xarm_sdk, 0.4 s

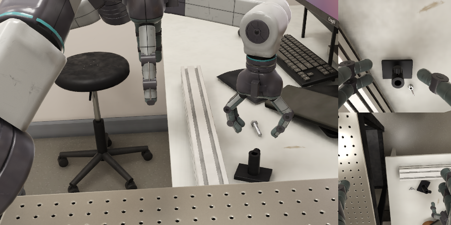R 572 -159 331, 0 0 -100, 0 100 0, 126, tips 0 -75 146, 12 74 147, -12 74 147. L 789 36 94, 0 0 -100, 89 -46 0, 60, tips 0 40 138, 12 -38 139, -12 -38 139. Camera 588 -795 615, 1 87 -49, 100 -4 -4
right.set_servo_cartesian([572.4, -158.7, 331.2, -179.9, -0.1, 180.0])
right.set_gripper_position(850)
right.move_thumb(0.0, -74.9, 145.6)
right.move_index(11.5, 73.6, 146.7)
right.move_middle(-11.5, 73.6, 146.7)
left.set_servo_cartesian([789.4, 36.2, 93.7, -179.9, -0.2, 62.9])
left.set_gripper_position(406)
left.move_thumb(0.0, 39.7, 137.9)
left.move_index(11.5, -37.6, 138.6)
left.move_middle(-11.5, -37.6, 138.6)

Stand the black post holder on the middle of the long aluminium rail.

right.set_servo_cartesian([572.6, -158.8, 331.1, -179.9, -0.1, 180.0])
left.set_servo_cartesian([780.8, 5.9, 73.2, -180.0, 0.2, 63.2])
left.set_gripper_position(240)
left.move_thumb(0.0, 27.4, 129.7)
left.move_index(11.5, -24.5, 130.4)
left.move_middle(-11.5, -24.5, 130.4)
